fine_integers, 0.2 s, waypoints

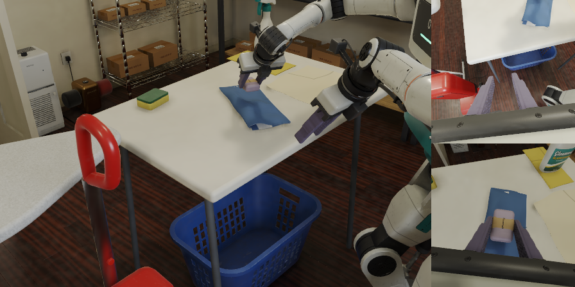R 499 -431 85, 20 -64 -74, -95 -30 -1, 47. L 390 47 172, 36 -44 -82, -77 -64 0, 40. Camera 561 944 687, 3 -86 -51, -100 -2 -3
49891,-43053,8549,20902,-15405,8081,4747,38953,4727,17223,25132,-11743,7879,4028

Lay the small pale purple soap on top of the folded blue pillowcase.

48772,-43269,3243,20692,-15576,7921,4268,39003,4716,17143,25008,-11834,7936,4028
